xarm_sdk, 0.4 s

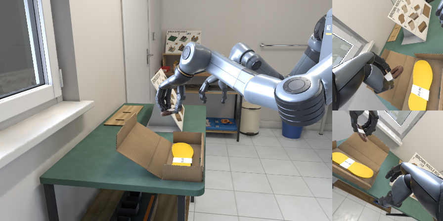R 506 -127 205, -1 0 -100, 100 3 -1, 60, tips 16 8 124, 27 85 125, 6 85 125, -16 85 121. L 639 81 219, 4 6 -100, -85 52 0, 25, tips 17 -26 123, 25 -68 125, 6 -68 124, -14 -66 121. Base. Camera 434 968 489, 24 -93 -29, -97 -25 -1
right.set_servo_cartesian([506.1, -126.6, 205.4, -179.5, 0.1, 91.9])
right.set_gripper_position(532)
right.move_thumb(16.4, 8.4, 123.5)
right.move_index(27.0, 85.0, 124.6)
right.move_middle(5.6, 84.9, 124.9)
right.move_ring(-16.1, 85.5, 120.5)
left.set_servo_cartesian([639.2, 81.2, 219.2, 179.9, 4.2, -121.6])
left.set_gripper_position(226)
left.move_thumb(17.1, -26.0, 123.0)
left.move_index(25.4, -68.2, 124.8)
left.move_middle(5.6, -67.8, 124.4)
left.move_ring(-14.2, -65.6, 121.0)
base.move(0.0, 0.0, 0.0)

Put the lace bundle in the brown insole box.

right.set_servo_cartesian([505.1, -130.1, 205.1, -179.5, 0.1, 91.4])
right.set_gripper_position(534)
right.move_thumb(16.5, 8.0, 123.5)
right.move_index(26.8, 85.2, 124.6)
right.move_middle(5.6, 85.1, 124.9)
right.move_ring(-15.9, 85.7, 120.5)
left.set_servo_cartesian([642.5, 43.3, 218.7, 180.1, 4.3, -125.3])
left.set_gripper_position(93)
left.move_thumb(17.1, -36.0, 121.0)
left.move_index(25.4, -61.2, 122.8)
left.move_middle(5.6, -65.8, 124.4)
left.move_ring(-14.3, -63.2, 120.3)
base.move(0.0, 0.0, 3.0)
